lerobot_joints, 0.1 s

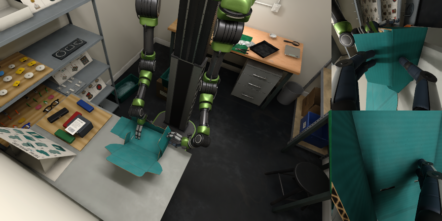R joints -18 0 76 13 -98 10, 406 -79 798, 25 16 -95, 97 4 26, 126, tips 0 -75 146, 12 74 146, -12 74 147. L joints 21 -4 78 36 -81 -118, 413 140 895, 8 -96 -26, 12 27 -96, 52, tips 0 37 146, 12 -34 146, -12 -32 146. Torso joints 787. Base. Camera 959 331 1979, -55 -24 -80, -48 88 6
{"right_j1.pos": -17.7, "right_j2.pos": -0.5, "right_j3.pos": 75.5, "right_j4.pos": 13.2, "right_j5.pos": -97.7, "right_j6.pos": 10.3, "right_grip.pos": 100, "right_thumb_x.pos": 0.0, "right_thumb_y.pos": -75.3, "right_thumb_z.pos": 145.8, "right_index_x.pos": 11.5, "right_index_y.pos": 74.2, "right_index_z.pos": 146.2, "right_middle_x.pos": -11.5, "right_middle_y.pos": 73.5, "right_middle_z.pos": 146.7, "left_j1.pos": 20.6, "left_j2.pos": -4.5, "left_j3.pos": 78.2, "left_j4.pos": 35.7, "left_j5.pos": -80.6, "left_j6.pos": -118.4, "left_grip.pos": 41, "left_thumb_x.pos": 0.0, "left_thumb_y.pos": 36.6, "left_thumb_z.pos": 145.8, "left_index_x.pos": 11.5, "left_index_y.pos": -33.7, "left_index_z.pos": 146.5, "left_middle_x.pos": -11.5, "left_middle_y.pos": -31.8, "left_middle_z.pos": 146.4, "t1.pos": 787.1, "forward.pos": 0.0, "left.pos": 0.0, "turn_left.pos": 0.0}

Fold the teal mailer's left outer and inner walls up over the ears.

{"right_j1.pos": -17.3, "right_j2.pos": 1.2, "right_j3.pos": 72.3, "right_j4.pos": 13.7, "right_j5.pos": -99.1, "right_j6.pos": 9.6, "right_grip.pos": 93, "right_thumb_x.pos": 0.0, "right_thumb_y.pos": -74.8, "right_thumb_z.pos": 145.7, "right_index_x.pos": 11.5, "right_index_y.pos": 73.4, "right_index_z.pos": 145.9, "right_middle_x.pos": -11.5, "right_middle_y.pos": 45.8, "right_middle_z.pos": 153.1, "left_j1.pos": 13.6, "left_j2.pos": -8.9, "left_j3.pos": 88.9, "left_j4.pos": 23.0, "left_j5.pos": -77.2, "left_j6.pos": -106.2, "left_grip.pos": 28, "left_thumb_x.pos": 0.0, "left_thumb_y.pos": 24.6, "left_thumb_z.pos": 143.8, "left_index_x.pos": 11.5, "left_index_y.pos": -23.7, "left_index_z.pos": 145.4, "left_middle_x.pos": -11.5, "left_middle_y.pos": -23.8, "left_middle_z.pos": 145.4, "t1.pos": 786.5, "forward.pos": 0.1, "left.pos": 0.0, "turn_left.pos": 0.0}
